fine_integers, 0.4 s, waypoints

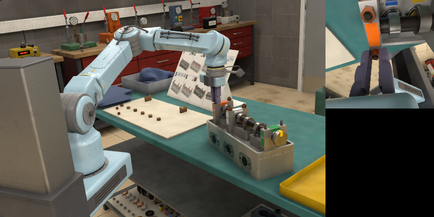R 441 -336 165, 0 0 -100, -65 -76 0, 12. Base. Camera -688 -627 535, 87 39 -32, 38 -92 -9
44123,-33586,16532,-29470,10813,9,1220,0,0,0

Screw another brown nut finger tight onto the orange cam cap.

43941,-33432,16632,-26553,16799,-108,30,7,21,3
